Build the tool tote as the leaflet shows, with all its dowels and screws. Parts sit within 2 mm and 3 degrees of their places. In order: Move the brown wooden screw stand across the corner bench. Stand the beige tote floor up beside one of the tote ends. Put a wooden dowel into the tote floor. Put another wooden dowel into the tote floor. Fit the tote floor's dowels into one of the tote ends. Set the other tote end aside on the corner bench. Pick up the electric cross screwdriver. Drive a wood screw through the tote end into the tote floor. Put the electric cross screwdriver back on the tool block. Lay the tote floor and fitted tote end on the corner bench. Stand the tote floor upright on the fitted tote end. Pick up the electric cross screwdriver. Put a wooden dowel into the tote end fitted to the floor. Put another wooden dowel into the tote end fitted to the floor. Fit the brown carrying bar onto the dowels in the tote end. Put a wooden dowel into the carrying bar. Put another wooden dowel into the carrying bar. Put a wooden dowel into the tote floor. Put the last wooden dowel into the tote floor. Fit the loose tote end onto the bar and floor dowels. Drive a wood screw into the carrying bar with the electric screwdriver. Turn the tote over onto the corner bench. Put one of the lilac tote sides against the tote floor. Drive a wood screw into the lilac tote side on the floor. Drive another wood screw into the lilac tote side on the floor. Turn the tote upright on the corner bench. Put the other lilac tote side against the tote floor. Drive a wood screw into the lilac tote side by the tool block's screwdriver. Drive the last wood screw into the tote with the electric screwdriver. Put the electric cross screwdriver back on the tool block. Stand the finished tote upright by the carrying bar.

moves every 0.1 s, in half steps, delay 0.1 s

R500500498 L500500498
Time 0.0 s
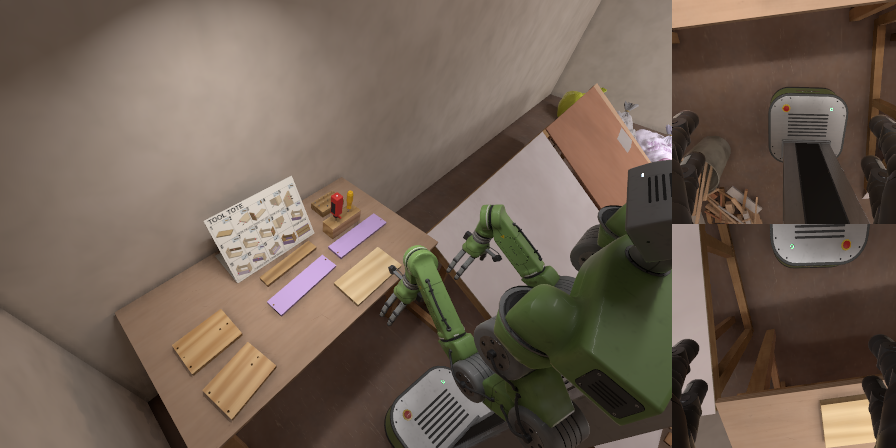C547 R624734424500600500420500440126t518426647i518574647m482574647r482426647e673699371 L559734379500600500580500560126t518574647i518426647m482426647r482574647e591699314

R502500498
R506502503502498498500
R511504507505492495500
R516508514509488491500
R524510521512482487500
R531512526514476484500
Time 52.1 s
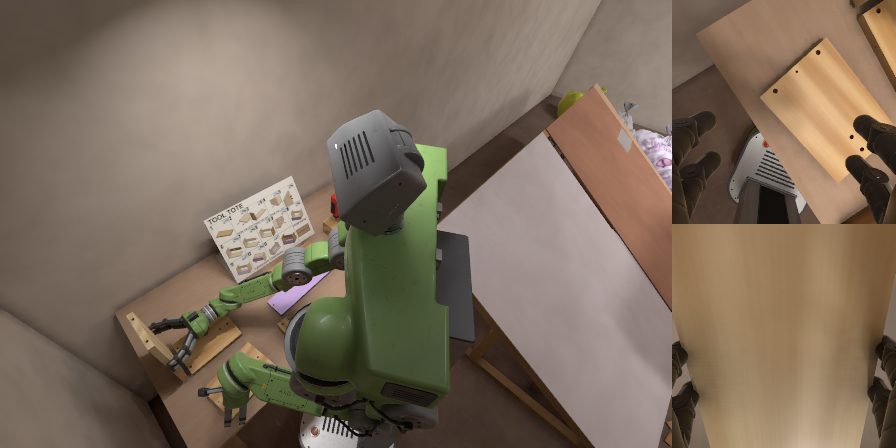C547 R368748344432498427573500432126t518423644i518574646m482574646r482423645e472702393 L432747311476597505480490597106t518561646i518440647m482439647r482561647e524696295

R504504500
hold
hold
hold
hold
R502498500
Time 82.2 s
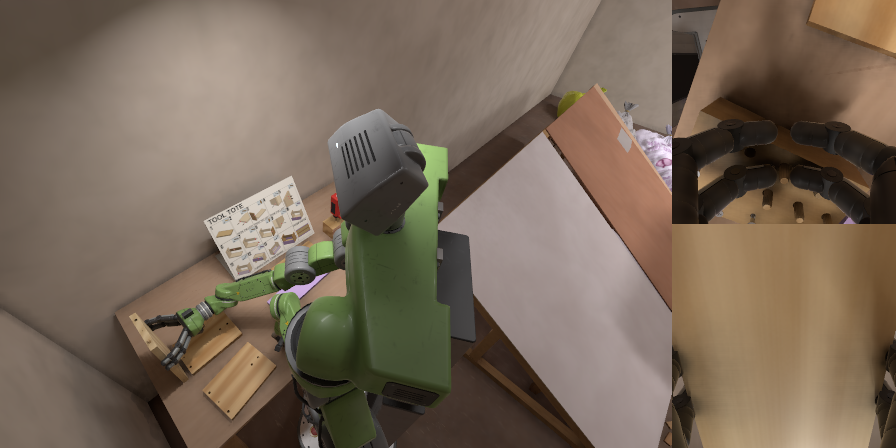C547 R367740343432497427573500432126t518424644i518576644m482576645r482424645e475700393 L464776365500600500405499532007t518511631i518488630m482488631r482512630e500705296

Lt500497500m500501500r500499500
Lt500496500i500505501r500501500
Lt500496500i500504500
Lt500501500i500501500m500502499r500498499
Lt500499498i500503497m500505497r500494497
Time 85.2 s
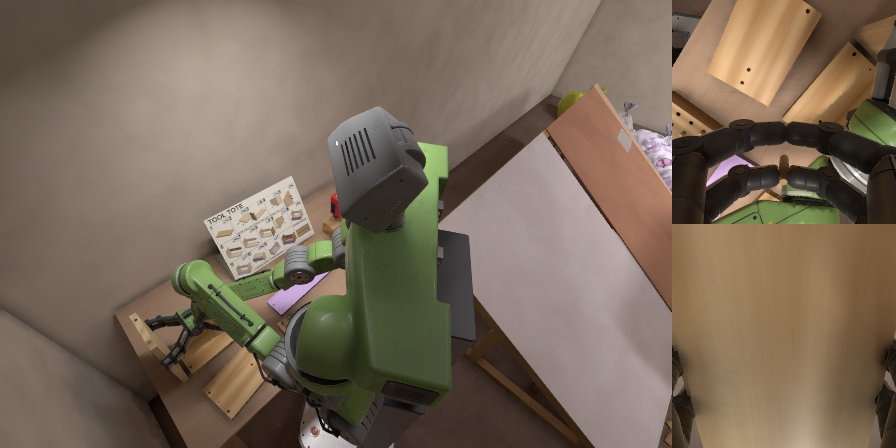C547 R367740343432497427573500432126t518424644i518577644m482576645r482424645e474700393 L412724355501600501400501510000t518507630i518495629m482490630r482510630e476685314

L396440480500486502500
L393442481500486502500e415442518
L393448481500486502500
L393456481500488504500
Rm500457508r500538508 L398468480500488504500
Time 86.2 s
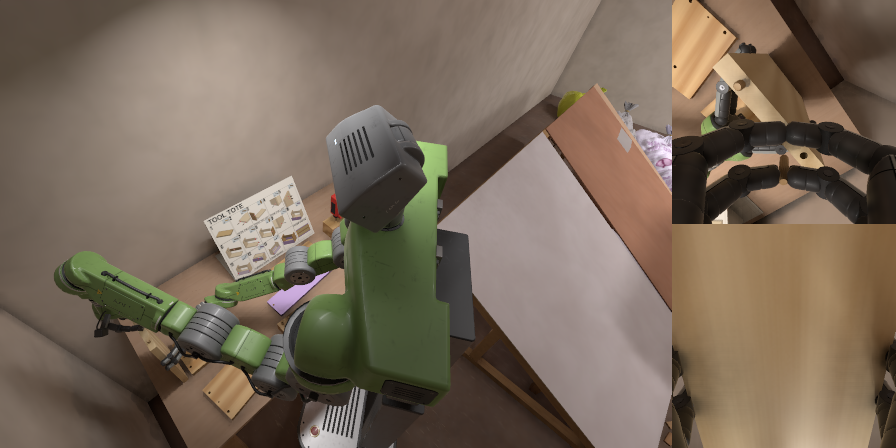C547 R367740343432497427573500432126t518424644i518577644m482576645r482424645e475700393 L363708345502600500401502489000t518507630i518495629m482490630r482510630e435661321

hold
L502502502
hold
hold
hold
L500502502
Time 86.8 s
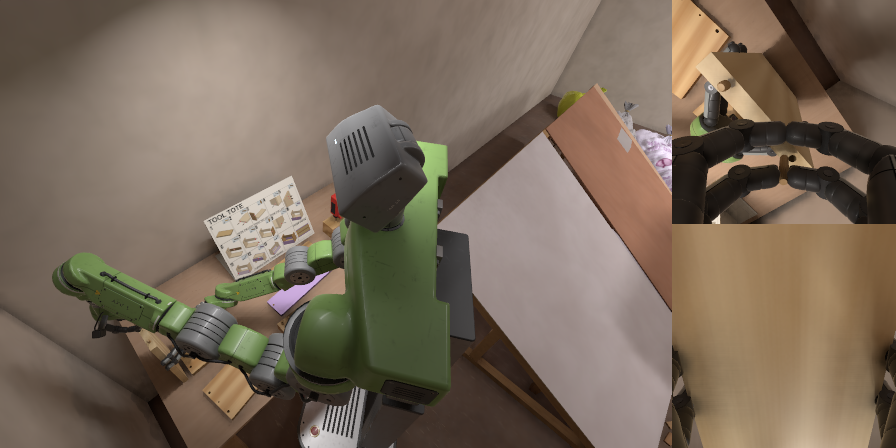C547 R367740343432497427573500432126t518424644i518576644m482576645r482424645e475700393 L362709345500600500401500488000t518507630i518495629m482490630r482510630e434662321

L496504504500500502500
L493504505
L493504505
hold
hold
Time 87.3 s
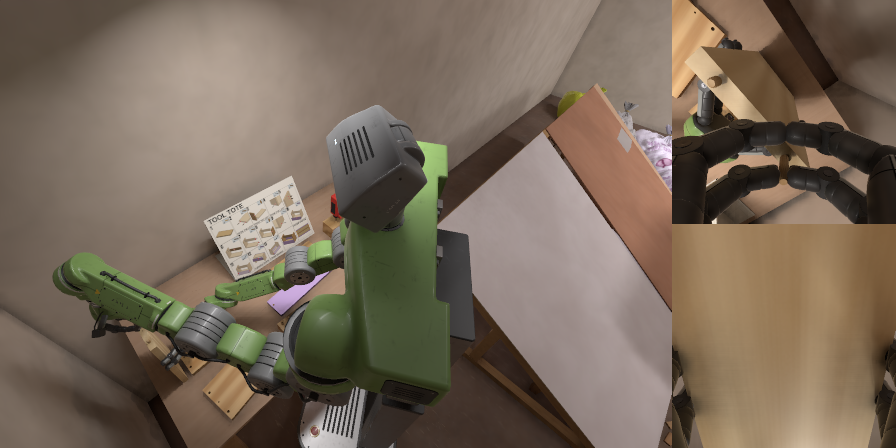C547 R367740343432497427573500432126t518424644i518576644m482576645r482424645e475700393 L360710346499600500401499488000t518507630i518495629m482490630r482510630e433662322

hold
hold
hold
L502504502
L500508504
L500510502
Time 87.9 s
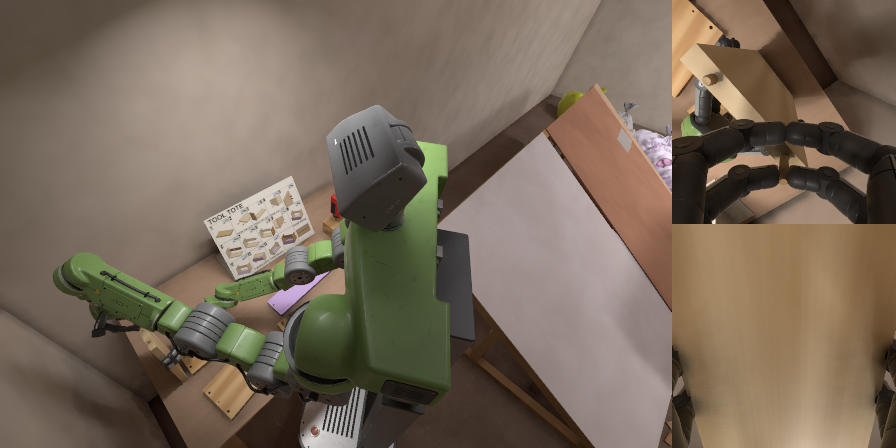C547 R367740343432497427573500432126t518424644i518576644m482576645r482424645e475700393 L360711346499600500401499489000t518507630i518495629m482490630r482510630e433662322

L502508500
hold
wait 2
L502502498t500499499i500502499m500504498r500496498
Lt500503500i500497500m500500499r500500499
Lt500507501i500491501m500495501r500504501
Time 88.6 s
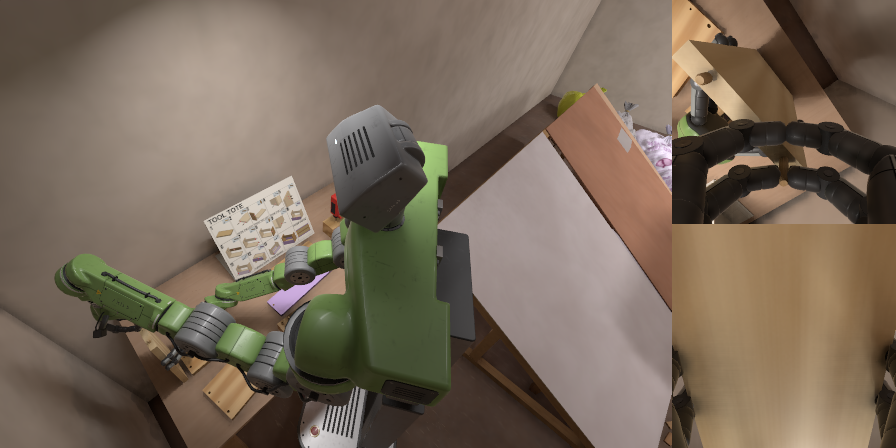C547 R367740343432497427573500432126t518424644i518576644m482576645r482424645e475700393 L359712347499600500401499488000t518507630i518495629m482491630r482510630e432663322

L502502500t500508501i500490501m500494501r500506501
Lm500494501r500506501
Lr500504500
Lr500501500
hold
hold
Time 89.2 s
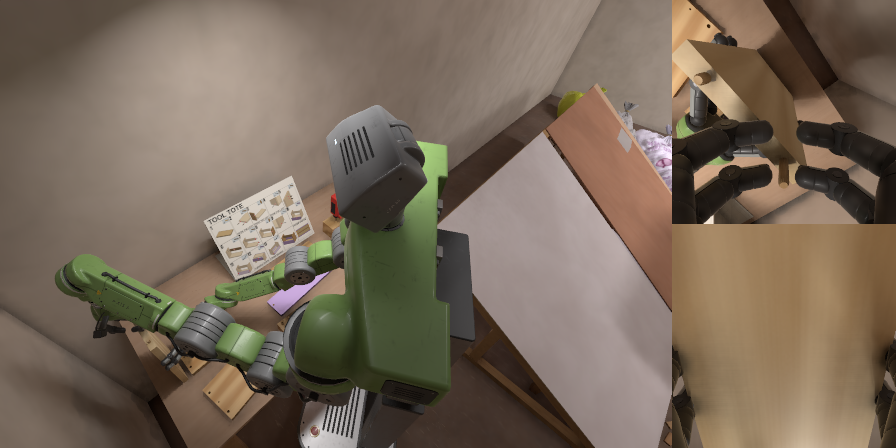C547 R367740343432497427573500432126t518424644i518576644m482576645r482424645e475700393 L359713347499600500401499488016t518516631i518484630m482484631r482516630e432663322

L504494500
L504488500
L504480500500498498500
L502478500
L502480500
Ri500470507m500456507 L504488500
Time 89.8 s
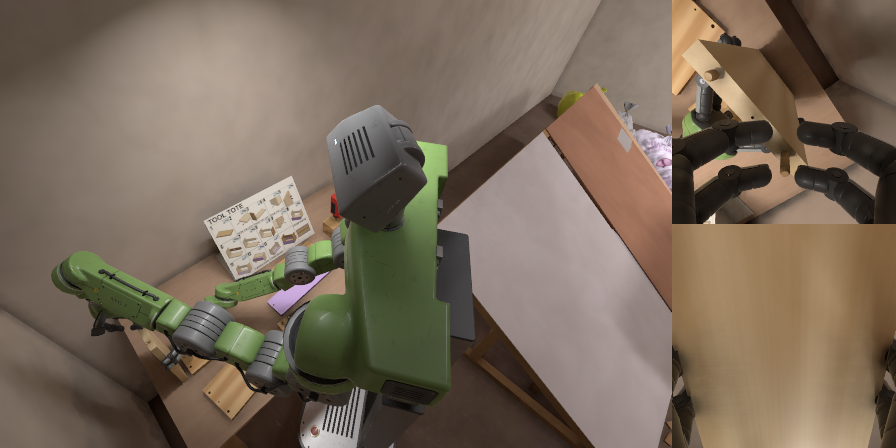C547 R367740343432497427573500432126t518424644i518576644m482576645r482424645e475700393 L360709347500600500401500488016t518516631i518484630m482484631r482516630e432661322

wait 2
L502498498
hold
Lt500494500i500505500m500505500r500495500
hold
Li500505500m500505500r500495500
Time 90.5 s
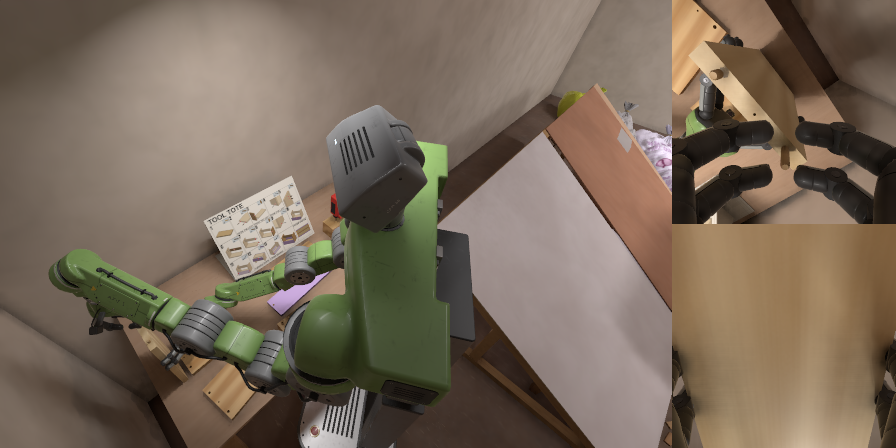C547 R367740343432497427573500432126t518424644i518576644m482576645r482424645e475700393 L360708347500600500401500488011t518513631i518486631m482485631r482514631e432660322

Lt500497500i500505500m500505500r500495500
Lt500497500i500505500m500505500r500495500
Lt500497500i500505500m500505500r500495500
Lt500496500i500505500m500505500r500495500
Lt500496500m500504500
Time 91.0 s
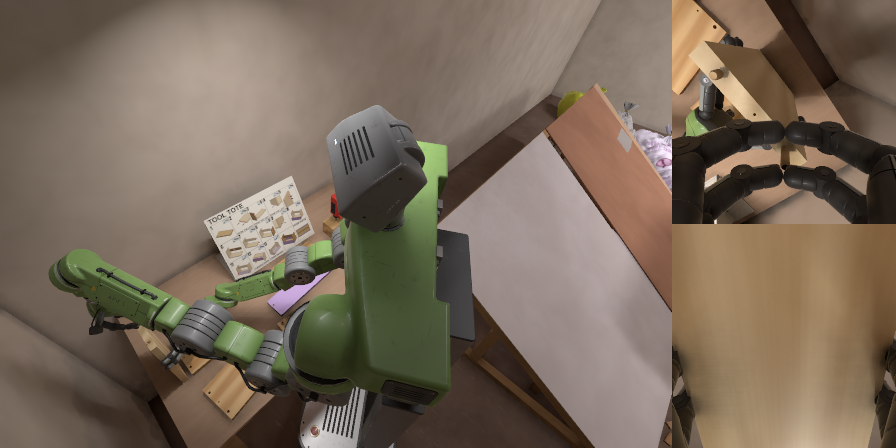C547 R367740343432497427573500432126t518424644i518576644m482576645r482424645e475700393 L360708347500600500401500488000t518508631i518493631m482492631r482508631e432660322

Lt500495497i500509495m500509495r500491495
Lt500487490i500520485m500521484r500480485
L500500500500502502500t500480483i500530473m500530473r500471474
Lt500479481i500531470m500531470r500470471
Lt500480482i500530471m500530471
Li500530472r500470472
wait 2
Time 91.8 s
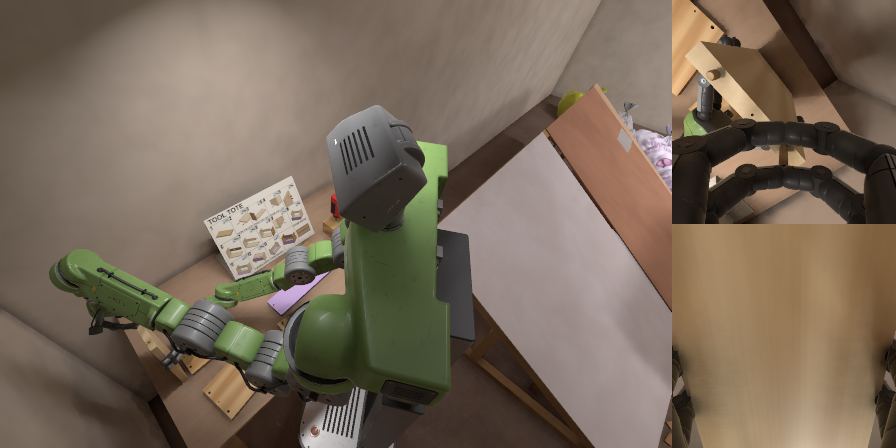C547 R367740343432497427573500432126t518424644i518576644m482576645r482424645e475700393 L359708347499600500401499488000t518505630i518495630m482495630r482505630e432660322

L502506500
L502514500
L502520500
L502524500
L502530500
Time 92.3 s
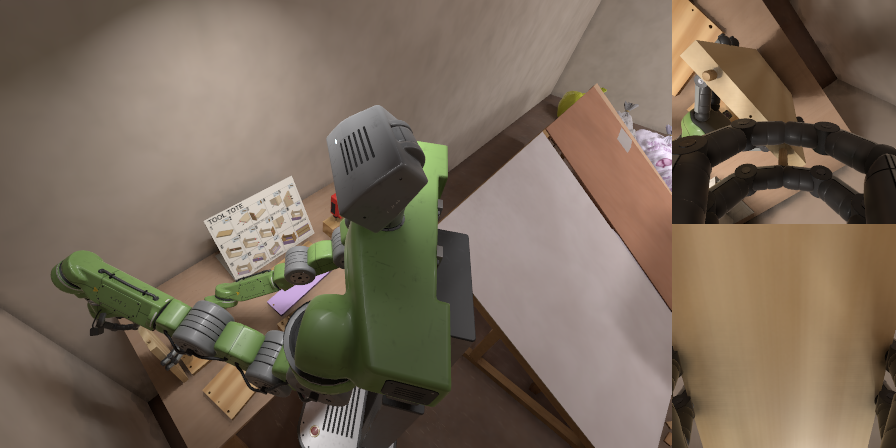C547 R367740343432497427573500432126t518424644i518576644m482576645r482424644e475700393 L359709347499600500401499489000t518505630i518495630m482495630r482505630e432661322

L502536500r500470473
L502540498m500531473
L502546498r500470474
L502552498m500531474
L504556498
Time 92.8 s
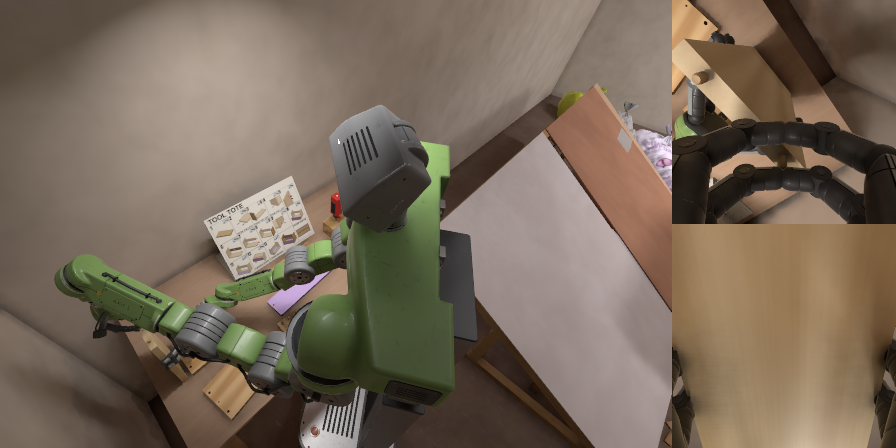C547 R367740343432497427573500432126t518423644i518576644m482575645r482424644e474700393 L359712347498600502401498489000t518505630i518495630m482494628r482505628e432664322

L504554498m500531475r500471476
L504554498m500532476r500471477
Lm500532477r500471478
hold
Lm500532478
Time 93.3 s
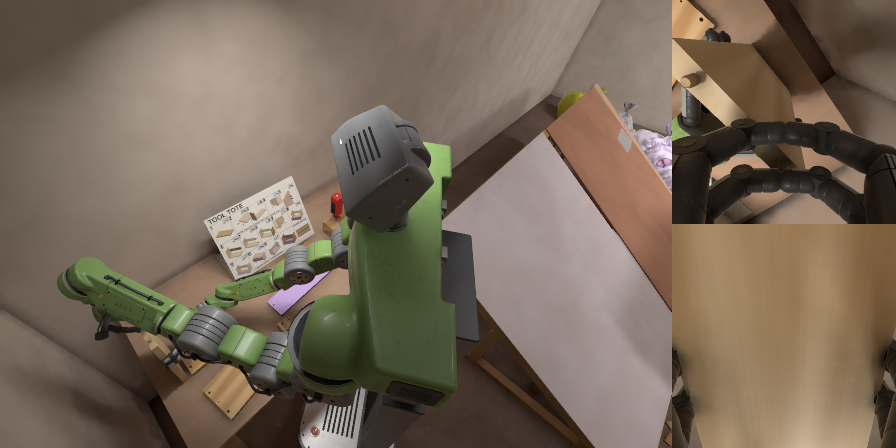C547 R367740343432497427573500432126t518423644i518576644m482575645r482423644e473700393 L359714347497600503401497489000t518505630i518495630m482492626r482504626e432665321

hold
L504548496t500480483m500531479r500472479
L504542496t500487488i500522481m500524486r500480487
L504534498t500500497i500505495m500507499r500497499
Rt500523506i500472507 L504518498t500510501i500490500m500493504r500510504
L504496498t500510502i500488501m500490505r500512505
R502496500 L502470502t500508502m500488506
R502488500 L495446509m500488506r500508504
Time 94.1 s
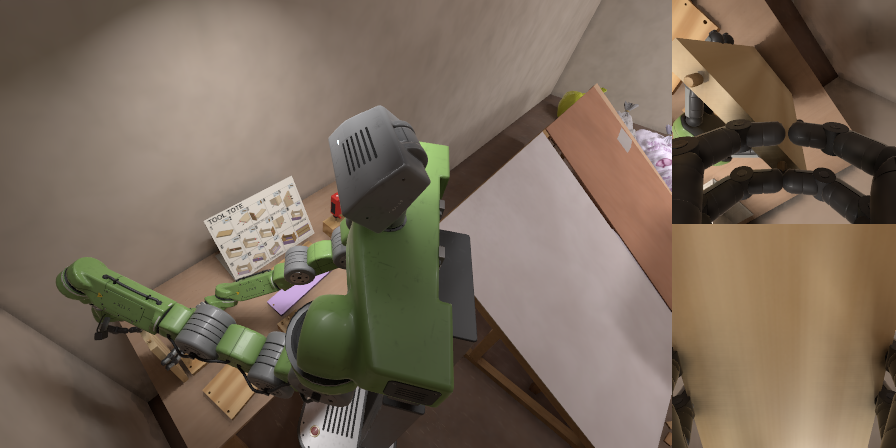C547 R367740343432497427573500432126t518424644i518576644m482576645r482424644e474700393 L359714347499600502401499489006t518512630i518490629m482491627r482509627e432664322

R504474500505500505500 L479430526497498506500m500497501r500503501
R506458501511500513500 L463430542497498508500m500501500
R506450503518502522500 L447432556498496514500m500503499
R506454503525502527500 L435432559500494520500
R504460502530500534500 L433436540498492530500
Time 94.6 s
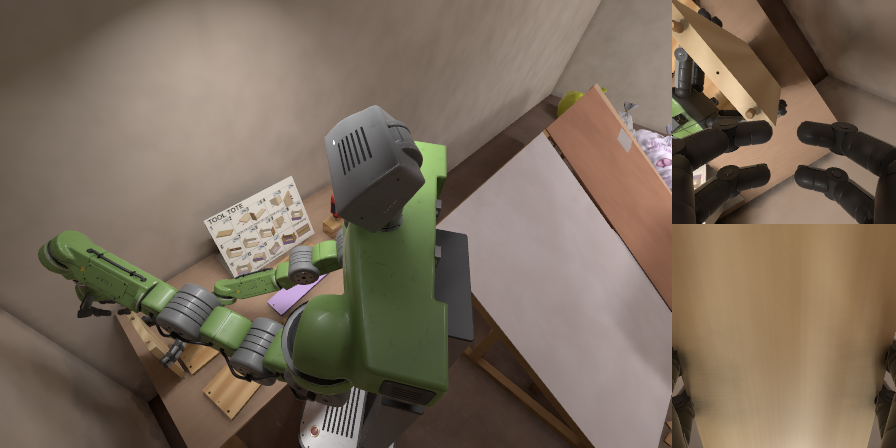C547 R367734343432497427572511432126t518424644i518576644m482576645r482424644e479700393 L350699355495600499401495487016t518516631i518484630m482483631r482516631e426649328

R504470502534500536500 L436440511500492538500e494498513
R504484500534502534500e504506502 L455456471499490542500e511568493
R506494499532502534500 L475468437499490542500
R506504499532500534500 L499484407499490540500
R506516501534500534500 L517496391498490538500
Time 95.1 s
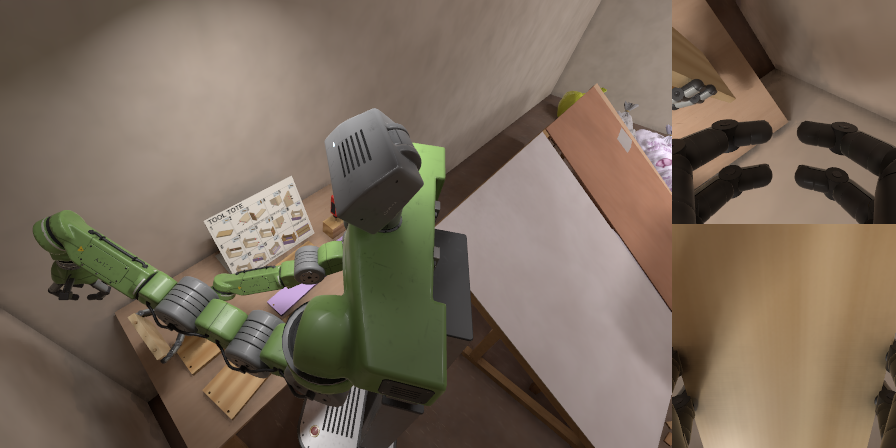C547 R367728344431498427562550440126t518424644i518576644m482576645r482424644e483701394 L336686354466594497408466480016t518516631i518484630m482484631r482516631e425654329

R504526502534502536500 L532510385498490532500
R504532502534502536500 L539514388497492528500
R504538502534500536500 L545520391497492524500
R504540502536500536500 L549524391497492524500
R504538504536502534500 L551528391497492522500
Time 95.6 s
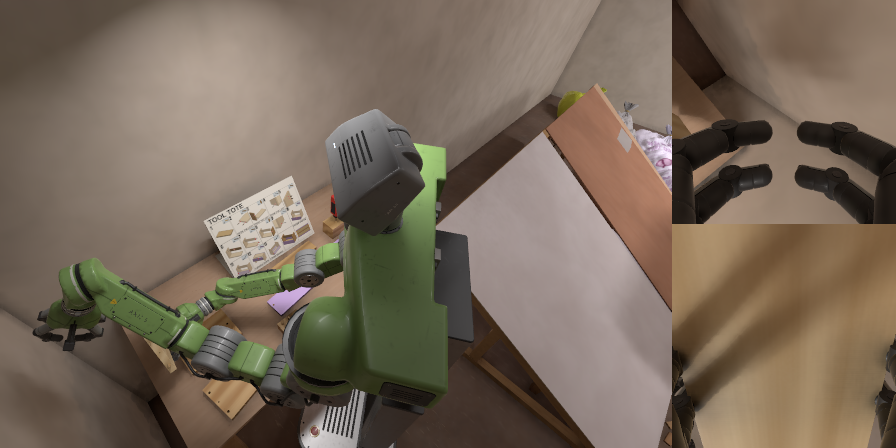C547 R368736344432498427540583461126t518424644i518576644m482576645r482424645e481705394 L342687326441581492423441474016t518516631i518484630m482484631r482516631e440682315

R506534503536502534500 L555530392497492522500
R506522503536500536500 L559532392498494520500
R506516503536500536500 L563534395498494520500
R504508502536502536500 L564536397498494520500
R506506503536502534500e500502500 L568538399498494520500e592562469
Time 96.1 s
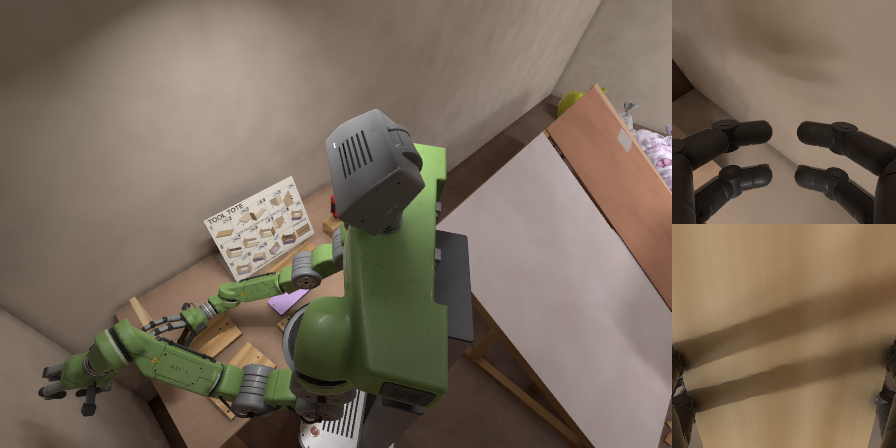C547 R368744345432499427510599490126t518424644i518576644m482576644r482424645e480708394 L355694299427568488437428471016t518516631i518484630m482484631r482516631e460701302

R506502503536500536500t499522506i501471508m501456508r501537508 L567538407498494516500
R504502504536500536500 L564536419498496514500
R504502504536500536500i501471508m501456508r501537508 L549528439499496510500
R504502504534500536500i501470508m501455508r501537508 L533520460499496508500
R505500505534500536500 L516510482
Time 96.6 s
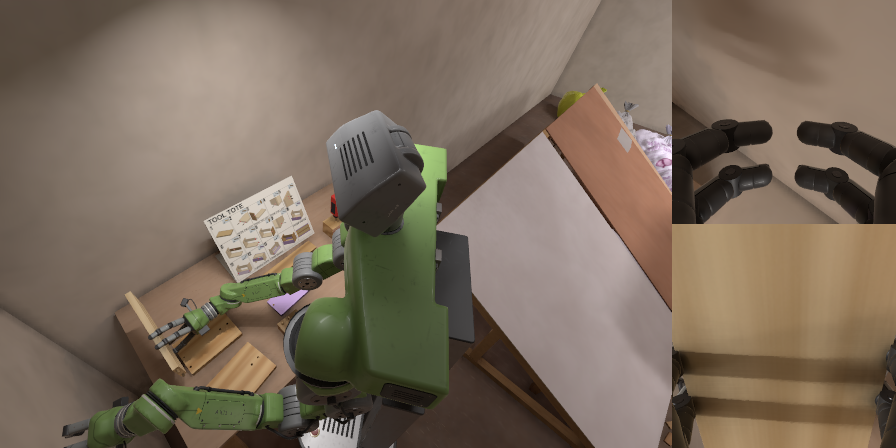C547 R369746345431501427478595521126t518424645i518577644m482576644r482424645e480709394 L371703276419557484449420470016t518516631i518484630m482484631r482516631e483713297

R504498504536500536500
R506496503536500534500 L504498500
R506494503536498534500
R506492503536498536500
R504492504534500536500
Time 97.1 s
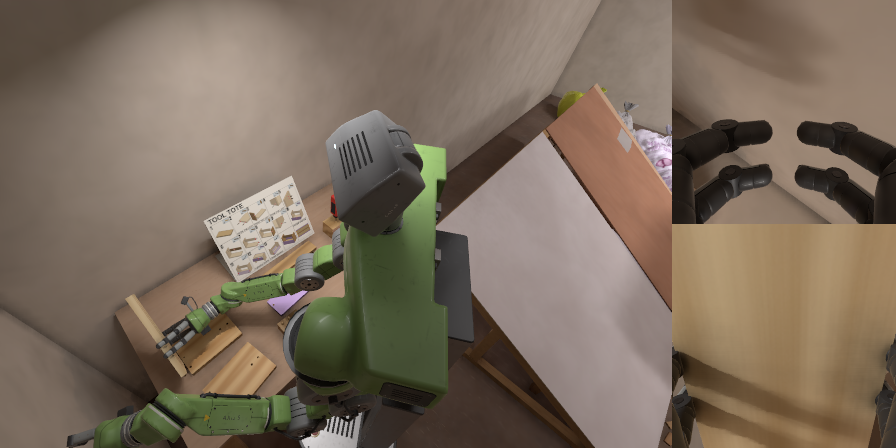C547 R369747346431502427451572548126t518424645i518577644m482576644r482424645e482711394 L372705273419556483451419469016t518516631i518484630m482484631r482516631e486714297

R506496503534500536500
R506500503534498536500
R504500504536498536500
R504504504534500534500
R506510503532500532500
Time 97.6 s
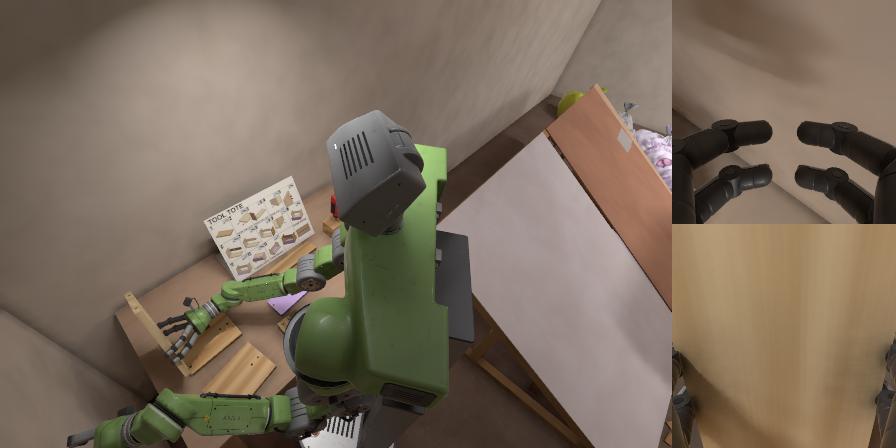C547 R370746347432502427433539564126t518424645i518577644m482576644r482424645e483713395 L372705273419556483451419469016t518516631i518484630m482484631r482516631e486714297

R506512501531498532500
R504510500523498525500e488492501
R502506502514500516500i501470507m501455507r501536507
R504502502507500507500
hold
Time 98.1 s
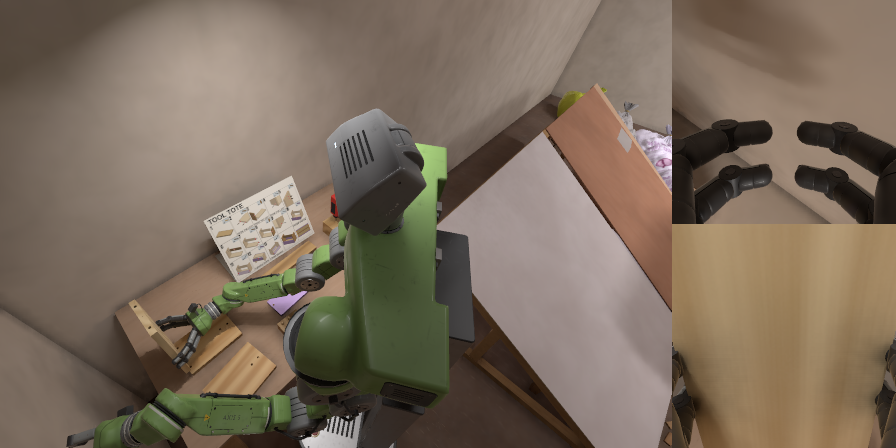C547 R370749347431503427427502569126t518424644i518577644m482576644r482424645e482712395 L372705273419555483451419469016t518516631i518484630m482484631r482516631e486714297

R502496500
R502496500
hold
hold
R507498505
R513502508
